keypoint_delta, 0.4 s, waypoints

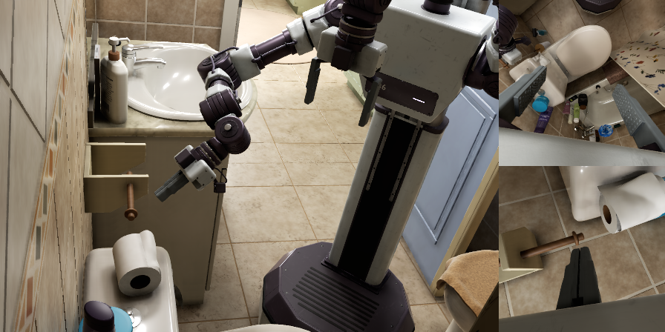R -104 765 933, -69 60 -41, 42 -14 -90, 0. L 230 453 883, 0 100 0, 84 0 -55, 104. Camera 1609, 8 57 82, 99 -14 0

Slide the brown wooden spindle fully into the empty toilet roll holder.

R475529425484502555479506543 L500500500500500500500500500
